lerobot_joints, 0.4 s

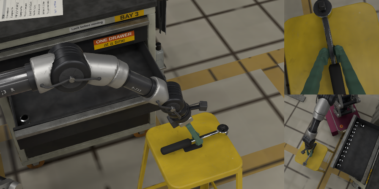R joints 46 79 -6 51 16 27 -15, 559 -588 698, 28 -27 -92, -70 -71 0, 13. Torso joints 176. Camera -416 -872 1974, 62 31 -73, 42 -91 -2
{"j1.pos": 46.3, "j2.pos": 78.8, "j3.pos": -6.4, "j4.pos": 51.3, "j5.pos": 16.4, "j6.pos": 27.2, "j7.pos": -14.6, "grip.pos": 14, "t1.pos": 175.8}

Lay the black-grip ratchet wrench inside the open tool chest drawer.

{"j1.pos": 46.2, "j2.pos": 78.1, "j3.pos": -6.5, "j4.pos": 51.6, "j5.pos": 16.4, "j6.pos": 28.0, "j7.pos": -14.5, "grip.pos": 0, "t1.pos": 175.9}
